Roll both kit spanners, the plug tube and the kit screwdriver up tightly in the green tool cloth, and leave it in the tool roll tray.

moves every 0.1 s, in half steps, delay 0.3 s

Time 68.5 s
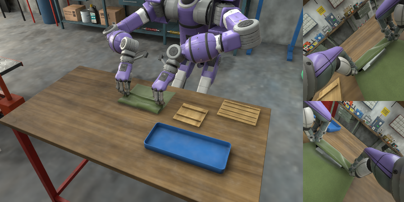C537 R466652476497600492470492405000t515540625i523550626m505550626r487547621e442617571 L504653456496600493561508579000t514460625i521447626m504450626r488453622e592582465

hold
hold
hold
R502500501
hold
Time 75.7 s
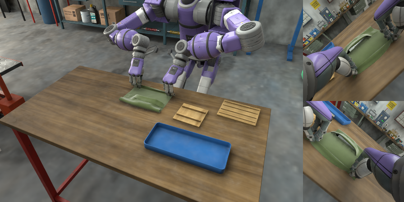C537 R479658500500600500469500405000t514538625i519551626m505550626r487547622e440620582 L517658481500600500561500579000t514460625i520447626m505449626r487453622e595584465

R495474492 L495474492
L499492497
hold
hold
L500500500
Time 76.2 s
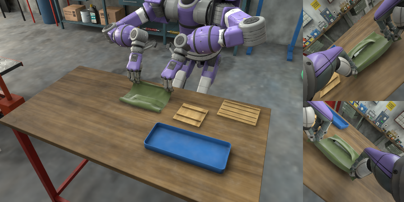C537 R478650497500600500469500405000t514538625i519551626m505550626r487547622e439617579 L515650477500600500561499579000t514460625i520448626m505449626r487453622e596580466

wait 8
R493480486 L494480487
R483460470 L485460471e501472503
R474452452 L475452450
R463452436 L466450435
R461468425 L462464423e486480503
R459488419501500498500 L459484416501500498500
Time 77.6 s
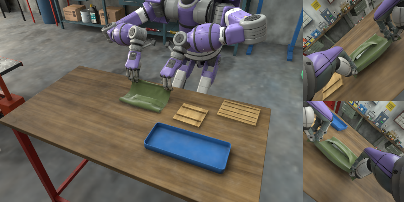C537 R476644492500600500469500405000t514538625i519551626m505550626r487547622e439613574 L513644473500600500561500579000t514460625i520448626m505449626r487453622e597575466

R459514423509500497500 L458512421506500494500
R462536433515500495500 L462534430511500490500
R469548444515500495500 L469548442514500490500
R477548459515500495500 L478552457514500490500
R484546473511500498500 L485548471510500492500e464524501
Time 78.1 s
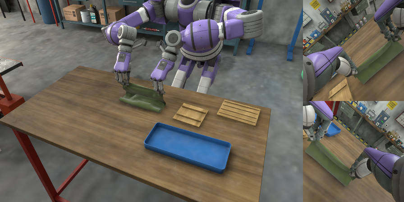C537 R465641473503600506470506405000t514538625i519551626m505550626r487547622e444610559 L502640453504600504561494579000t514460625i520448626m505449626r487453622e588575466

R492544483507500500500 L491546480506500494500e473518501
R497542491 L496544488
R498538496 L500542496
R498522499 L501524498
R500508500 L500510500
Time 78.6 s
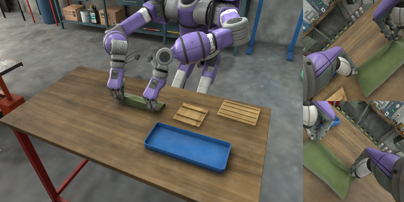C537 R461653464506598517470518406000t514538625i519551626m505550626r487547622e450611552 L497653444512598514560482578000t514460625i520448626m505449626r487453622e579582466

hold
hold
hold
hold
hold
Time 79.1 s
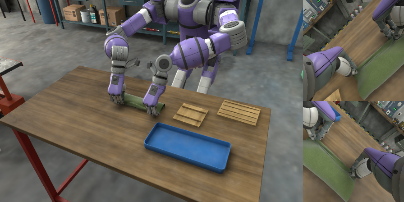C537 R460657464506598517470518406000t514538625i519551626m505550626r487547622e450612552 L497657444511598514560482578000t514460625i520448626m505449626r487453622e579583466

hold
hold
hold
hold
hold
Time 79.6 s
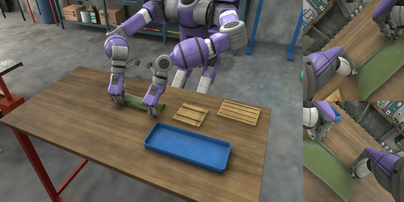C537 R460657464506598517470518406000t514538625i519551626m505550626r487547622e450612552 L497657444511598514560482578000t514460625i520448626m505449626r487453622e579583466

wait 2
Rt503521492i500487495m500495497r500501500 Lt502479492i500513495m500506497r500499500
Rt502508496i501498499m499505499r499508501 Lt502492496i501502499m499496499r499491501
Rt501489499i502515501m499519501r499520502 Lt501512500i501486501m499481501r499481501
Rt501478499i501523500m500522500r500526501 Lt500523500i500477500m500478501r499473500
Rt500476500i500522499m500515499r501518499 Lt500526500i500479499m500485499r501480500
Rt500486500i500514499m500511499r501507498 Lt500515499i500487498m500489498r501489499
Rt500496500m500507500r500506498 Li500495499m500494499r501496499
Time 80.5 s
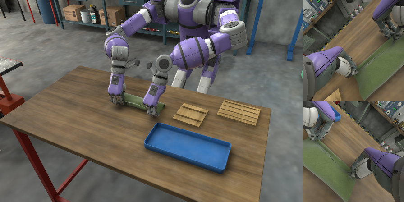C537 R460657464505598517470518406010t515535624i521559626m504562626r486561624e450612552 L497657444512598514560482578010t515464624i521440627m504438626r486439623e579583466

Rr500505499
hold
hold
R499500497 L499500497t500499500
R495500492496500500500 L497498493496500502500
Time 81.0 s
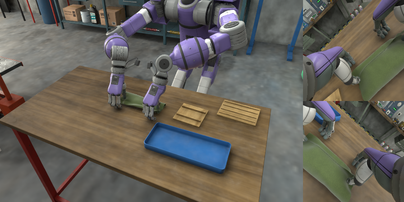C537 R460657464506598517470518406046t515516624i521577625m504577625r487577621e450612552 L497657444512598514560482578046t515484624i521423625m504423625r487423622e579583466

R494498487492500502500 L493498488494500506500
R493498486492500505500 L493498486493502507500
R490498482491500503500 L491500485491500506500
R485496479489500502500 L489498481490500508500
R484490477488500504500 L488490478490500508500
